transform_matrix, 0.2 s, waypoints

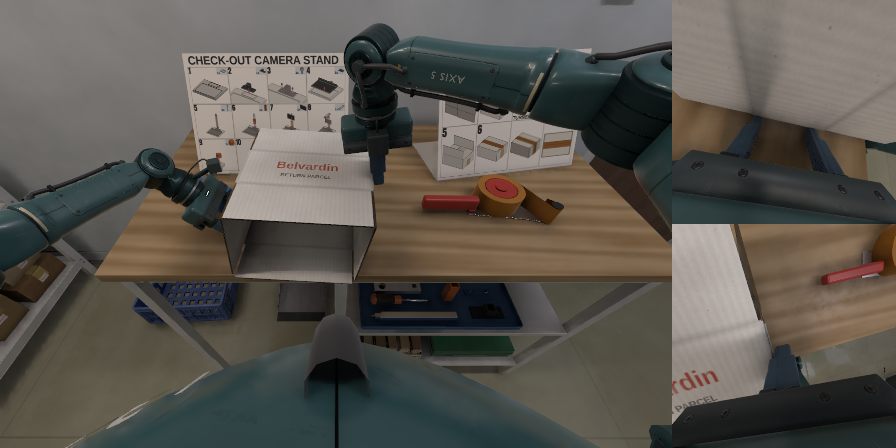R 529 -79 1016, 0 -15 -99, -1 -99 15, 0. L 541 216 866, 0 -65 -76, -100 1 -1, 60. Base. Head 0 48. Camera 108 0 1350, 67 0 -74, 0 -100 0
right matrix: 1.000 -0.013 0.002 0.529 -0.013 -0.989 -0.151 -0.079 0.004 0.150 -0.989 1.016; gripper: 0.000
left matrix: -0.015 -1.000 -0.004 0.541 -0.758 0.014 -0.652 0.216 0.652 -0.007 -0.758 0.866; gripper: 0.060
base: 0.000 0.000 0.000
head: 0.002 0.839

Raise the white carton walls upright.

right matrix: 1.000 -0.013 0.002 0.529 -0.013 -0.997 -0.072 -0.094 0.003 0.072 -0.997 1.009; gripper: 0.001
left matrix: -0.016 -1.000 0.003 0.542 -0.758 0.011 -0.652 0.215 0.652 -0.012 -0.758 0.864
